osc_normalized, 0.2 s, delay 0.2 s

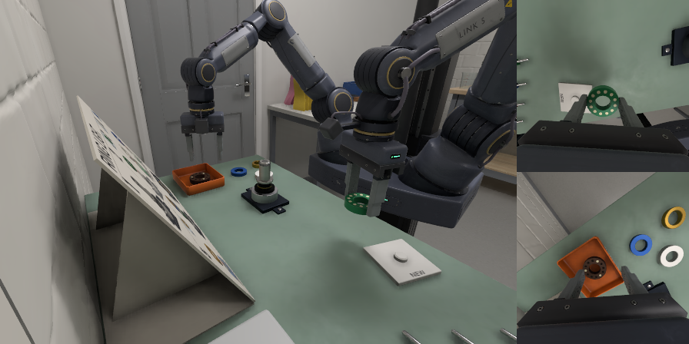R 500 -319 955, 0 0 -100, -80 60 0, 68. L 444 118 973, 0 0 -100, -45 -89 0, 57. Base. Camera 875 302 1223, -62 -67 -41, -73 68 0

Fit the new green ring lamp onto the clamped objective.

[-0.072, 0.006, 0.021, 0.000, -0.002, 0.194, -0.23, 0.014, -0.187, 0.089, -0.001, 0.002, -0.069, 0.07, 0.000, 0.000, 0.000]
